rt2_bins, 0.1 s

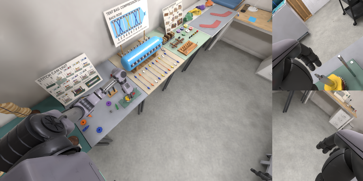R 455 -425 312, 0 0 -100, 100 0 0, 96, tips 15 -12 123, 26 105 124, 5 106 125, -16 106 122, -40 102 103. L 420 366 106, 0 2 -100, 1 100 2, 54, tips 15 -12 124, 24 -81 126, 5 -81 125, -11 -40 66, -27 -37 60. Base. Head 45 62. Camera 205 45 899, 33 33 -88, 71 -71 0

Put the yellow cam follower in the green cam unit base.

0 128 128 128 128 128 128 0 128 128 128 128 128 128 128 128 128 128 128 128 128 128 128 126 129 138 128 128 128 112 128 127 128 128 128 128 128 128 128 128 128 128 128 128 128 128 128 128 128 128
